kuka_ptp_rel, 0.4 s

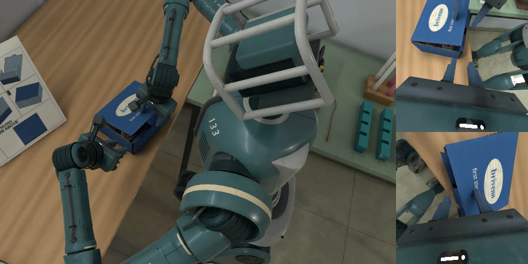R joints 103 34 -110 136 80 -79 32, 317 -111 911, 17 -6 -98, 92 -34 18, 54. L joints 52 42 -55 114 100 -76 -49, 359 41 936, -24 -67 -70, -94 33 0, 27. Torso joints 371. Base. Camera 121 518 1838, 4 -56 -83, -95 -27 13

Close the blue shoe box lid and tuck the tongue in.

R: PTP_REL {A1 -0.21, A2 -3.70, A3 -2.77, A4 3.67, A5 -8.93, A6 -3.96, A7 8.75}
R: GRIP(49.4)
